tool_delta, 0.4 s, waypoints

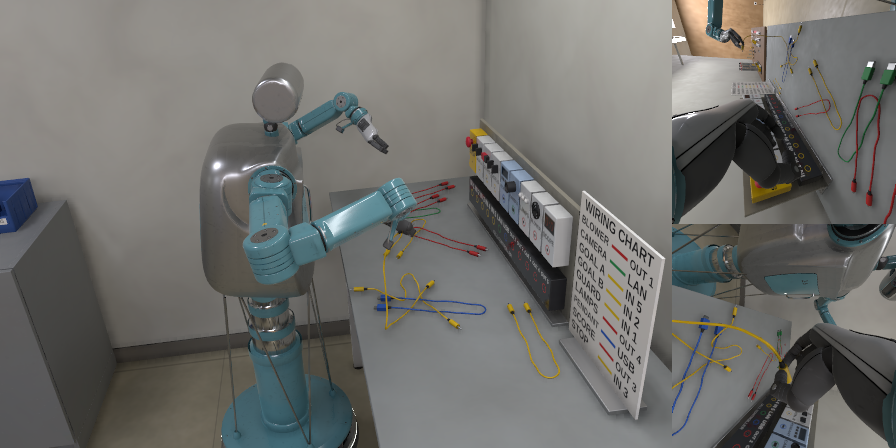R 109 669 1303, 53 74 41, -61 1 79, 1, tips 18 35 106, 18 57 108, 7 45 62. L 114 694 1955, 67 74 5, -8 1 100, 11, tips 17 -28 106, 18 -66 108, 6 -44 75. Base. Camera 921, -4 44 90, 100 9 0

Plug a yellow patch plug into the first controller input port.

R496492420503500505499t502515492i503486490m500499501 L500500500500500500501t500501500i500500500m500500501 B500500500
